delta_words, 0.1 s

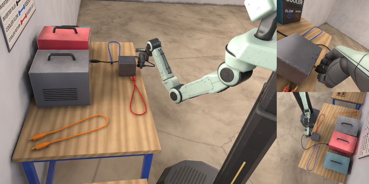R 92 862 1425, -11 99 -2, -12 0 99, 16, tips 20 40 147, 31 76 149, 9 75 149, -14 51 68. Base. Camera 1725, 5 61 79, 100 -8 0

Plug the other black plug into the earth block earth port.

R right 1 up 1 close 15t503520493i498487496m499489496r500500500 B500500500
